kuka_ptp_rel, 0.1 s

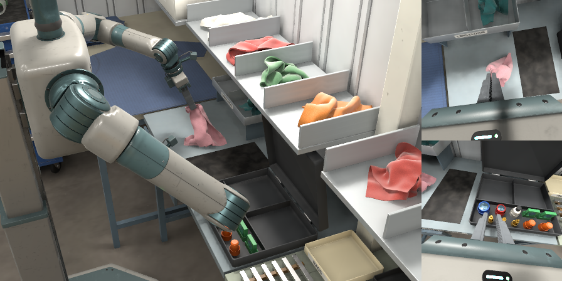R joints 48 21 -112 135 -5 -113 108, 408 -60 94, 71 0 -71, 0 -100 0, 26. L joints 41 64 -61 127 47 -79 60, 520 343 144, 34 0 -94, 0 -100 0, 3. Torso joints 784. Base. Camera 7 -1286 1191, 28 77 -58, 94 -35 -2

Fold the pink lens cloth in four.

L: PTP_REL {A1 -0.87, A2 0.61, A3 -0.09, A4 -1.26, A5 -0.23, A6 1.88, A7 -0.96}
L: GRIP(0.4)
